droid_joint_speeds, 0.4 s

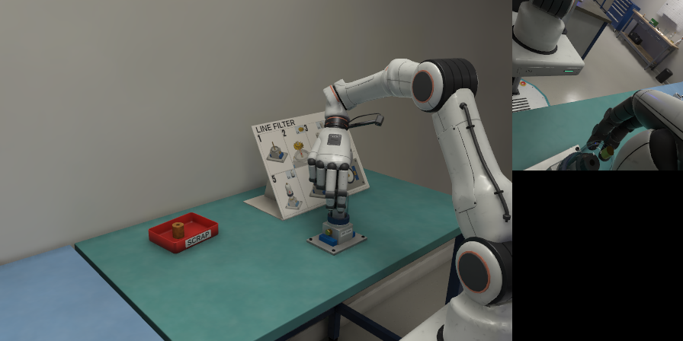R joints 21 28 80 -26 131 167, 528 -113 118, -2 3 -100, -56 83 3, 35, tips 9 39 174, 34 98 178, 8 93 176, -14 61 79, -31 60 72. Torso joints 437. Base. Camera -217 821 614, 71 -62 -33, -66 -76 0

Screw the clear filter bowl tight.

[-0.02, 0.01, -0.02, -0.06, 0.05, -0.07, 0.73, -0.035, -0.025, 0.002, 0.002, 0.017, 0.003, 0.000, 0.004, 0.002, 0.000, 0.000, 0.000, 0.000, 0.000, 0.000, 0.000, 0.000, 0.000, 0.000]
